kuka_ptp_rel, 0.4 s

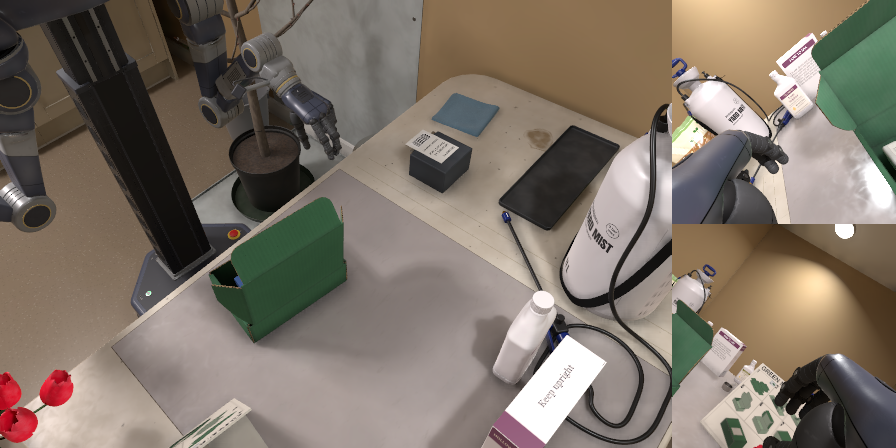R joints 96 24 -13 106 99 -106 -51, 307 -422 1053, 63 29 -72, 66 29 70, 31, tips 15 24 125, 21 70 126, 4 69 125, -13 70 121, -28 72 109. L joints -3 1 12 133 5 -80 -5, 438 230 962, 31 2 -95, -95 -4 -31, 76, tips 15 -2 125, 23 -94 126, 6 -91 126, -10 -38 72, -21 -37 63. Torso joints 580. Base. Camera 1121 -295 1719, -50 41 -76, 68 73 -6

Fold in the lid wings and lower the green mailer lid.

R: GRIP(30.8)
L: GRIP(96.0)
L: SET_thumb({thumb_x -0.1, thumb_y 7.1, thumb_z -1.3})
L: SET_index({index_x -0.9, index_y -6.1, index_z -1.3})
L: SET_middle({middle_x -0.9, middle_y -9.0, middle_z -0.3})
L: SET_ring({ring_x -1.8, ring_y -60.6, ring_z 30.6})
L: SET_little({little_x -9.5, little_y -63.7, little_z 31.2})
